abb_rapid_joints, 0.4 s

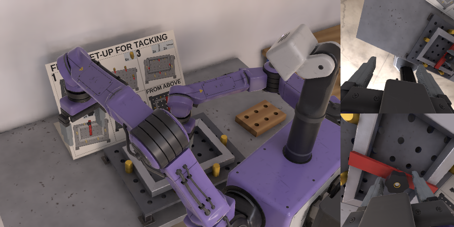R joints 81 29 92 99 48 108 104, 479 -60 110, 0 0 -100, 94 35 0, 66. L joints 161 18 13 85 8 -95 39, 519 275 376, 0 0 -100, 0 -100 0, 94. Torso joints 750. Base. Camera -240 762 1226, 51 -55 -66, -71 -70 3
T_ROB_R: MoveAbsJ [81.3,29.5,92.4,98.9,47.7,108.4,104.2], vmax, fine, tool0;
T_ROB_R: g_MoveTo 66.1;
T_ROB_L: MoveAbsJ [160.9,17.6,12.7,85.4,7.7,-95.1,39.5], vmax, fine, tool0;
T_ROB_L: g_MoveTo 94.0;
Set_torso [749.9];
Set_base [0.0,0.0,0.0];

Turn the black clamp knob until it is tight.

T_ROB_R: MoveAbsJ [86.7,30.4,94.0,100.6,50.4,113.2,102.6], vmax, fine, tool0;
